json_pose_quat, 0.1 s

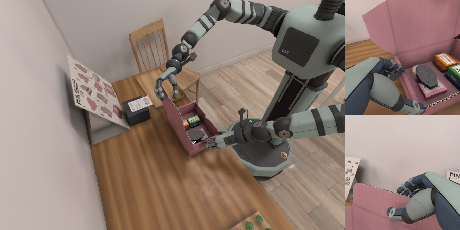R 732 -23 1067, 19 76 -61, 96 -1 29, 33, tips 13 16 104, 18 62 105, 3 62 105, -10 62 102. L 601 115 879, 3 -65 -76, -100 -7 2, 71, tips 13 2 104, 19 -81 105, 3 -81 105, -10 -81 102. Base. Camera 900 433 1528, -23 -60 -76, -90 42 -6
{"right": {"position": [0.732, -0.023, 1.067], "rotation": [0.201, -0.595, -0.674, -0.390], "gripper": 0.033, "thumb": [0.013, 0.016, 0.104], "index": [0.018, 0.062, 0.105], "middle": [0.003, 0.062, 0.105], "ring": [-0.010, 0.062, 0.102]}, "left": {"position": [0.601, 0.115, 0.879], "rotation": [0.243, 0.686, -0.639, 0.249], "gripper": 0.071, "thumb": [0.013, 0.002, 0.104], "index": [0.019, -0.081, 0.105], "middle": [0.003, -0.081, 0.105], "ring": [-0.010, -0.081, 0.102]}, "base": [0.000, 0.000, 0.000]}

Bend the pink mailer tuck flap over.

{"right": {"position": [0.733, -0.023, 1.067], "rotation": [0.202, -0.595, -0.673, -0.390], "gripper": 0.026, "thumb": [0.013, 0.020, 0.104], "index": [0.018, 0.057, 0.105], "middle": [0.003, 0.058, 0.105], "ring": [-0.010, 0.057, 0.102]}, "left": {"position": [0.599, 0.115, 0.872], "rotation": [0.248, 0.688, -0.640, 0.237], "gripper": 0.070, "thumb": [0.012, 0.002, 0.104], "index": [0.016, -0.080, 0.105]}}
